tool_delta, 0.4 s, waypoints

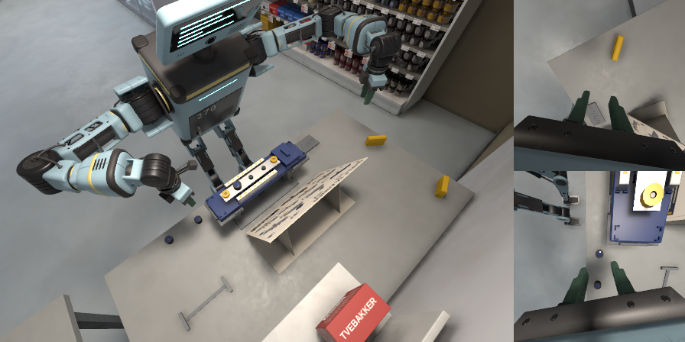R -287 695 364, 6 99 10, 81 2 -59, 41. L 390 639 764, 1 100 1, 4 1 -100, 36. Base. Camera 887, -6 83 56, 100 7 0

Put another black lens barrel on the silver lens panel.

R475493631501506484500 L501500501500500500500 B500500500
